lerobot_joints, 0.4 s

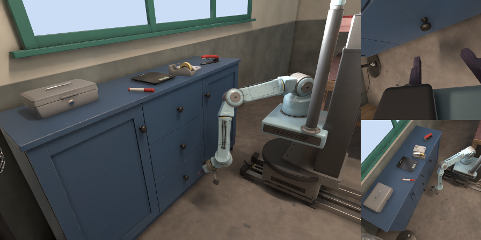R joints -48 89 29 80 -148 65 155, 393 539 167, 66 26 -70, -2 -93 -36, 72. Torso joints 196. Base. Camera -209 1321 1001, 61 -66 -44, -76 -65 -8
{"j1.pos": -48.5, "j2.pos": 89.4, "j3.pos": 28.9, "j4.pos": 80.1, "j5.pos": -148.1, "j6.pos": 65.1, "j7.pos": 154.7, "grip.pos": 100, "t1.pos": 196.1, "forward.pos": 0.0, "left.pos": 0.0, "turn_left.pos": 0.0}

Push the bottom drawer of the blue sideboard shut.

{"j1.pos": -48.7, "j2.pos": 89.3, "j3.pos": 29.0, "j4.pos": 80.4, "j5.pos": -148.1, "j6.pos": 65.3, "j7.pos": 154.7, "grip.pos": 100, "t1.pos": 196.1, "forward.pos": 0.1, "left.pos": 0.0, "turn_left.pos": 0.0}
